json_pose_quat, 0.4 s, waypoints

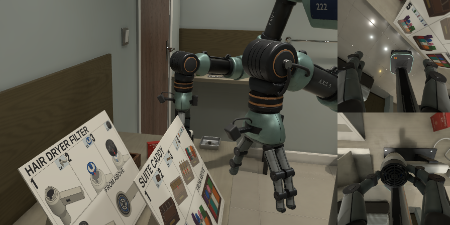R 401 -329 166, 0 0 -100, -58 -82 0, 52, tips 0 -35 145, 12 34 147, -12 34 147. L 517 170 252, 0 0 -100, 0 -100 0, 126, tips 0 75 145, 12 -74 147, -12 -74 147. Base. Camera 958 652 581, -44 -85 -29, -89 45 2
{"right": {"position": [0.401, -0.329, 0.166], "rotation": [0.002, 0.953, -0.304, -0.001], "gripper": 0.052, "thumb": [0.000, -0.035, 0.145], "index": [0.012, 0.034, 0.147], "middle": [-0.012, 0.034, 0.147]}, "left": {"position": [0.517, 0.170, 0.252], "rotation": [0.000, -1.000, 0.000, 0.001], "gripper": 0.126, "thumb": [0.000, 0.075, 0.145], "index": [0.012, -0.074, 0.147], "middle": [-0.012, -0.074, 0.147]}, "base": [0.000, 0.000, 0.000]}

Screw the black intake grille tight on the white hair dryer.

{"right": {"position": [0.401, -0.328, 0.184], "gripper": 0.076, "thumb": [0.000, -0.049, 0.145], "index": [0.012, 0.047, 0.147], "middle": [-0.012, 0.047, 0.147]}}
